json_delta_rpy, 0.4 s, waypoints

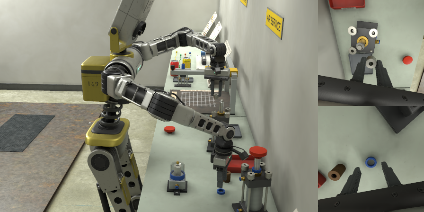R 476 -295 54, 0 0 -100, -28 -96 0, 50. L 454 148 262, 0 0 -100, -97 23 0, 24. Base. Camera 388 -1694 865, -10 93 -34, 99 11 0

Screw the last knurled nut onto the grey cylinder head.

{"right": {"position": {"x": -0.1, "y": 0.4, "z": 0.2}, "rotation": {"roll": -0.3, "pitch": -0.3, "yaw": -0.4}}, "left": {"position": {"x": -0.4, "y": -1.3, "z": -45.1}, "rotation": {"roll": 0.0, "pitch": 0.1, "yaw": 21.8}, "grip": 0.00}, "base": {"forward": 0.1, "left": 0.1, "turn_left": 0.0}}
